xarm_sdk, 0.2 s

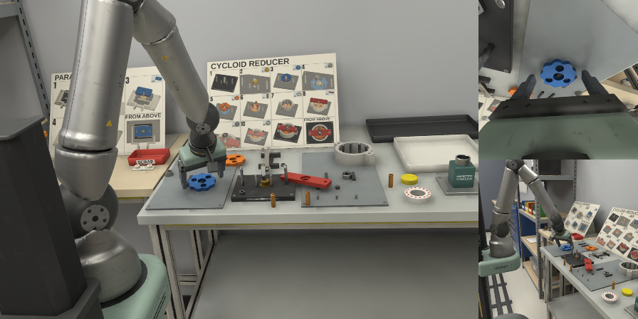R 435 -112 27, 42 21 -88, -52 85 -4, 93. Base. Camera -603 -403 518, 91 16 -39, 14 -99 -10
arm.set_servo_cartesian([434.7, -112.0, 27.0, -177.5, 27.8, -147.6])
arm.set_gripper_position(720)
base.move(0.0, 0.0, 0.0)

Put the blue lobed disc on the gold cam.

arm.set_servo_cartesian([434.7, -111.8, 22.0, -177.4, 27.9, -147.6])
base.move(0.0, 0.1, 0.0)
